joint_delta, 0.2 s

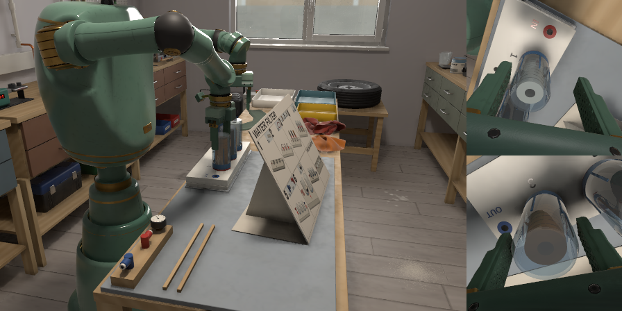R joints 105 9 -118 101 -105 73 -100, 400 -13 138, 0 0 -100, 22 98 0, 67. L joints 84 52 -83 120 120 -112 -153, 400 212 200, 0 0 -100, 98 22 0, 67. Torso joints 380. Base. Camera 707 -1131 539, -22 91 -36, 97 23 0

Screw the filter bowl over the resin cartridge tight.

R505498494501508493403490 L500500500500500500500500 B500500500
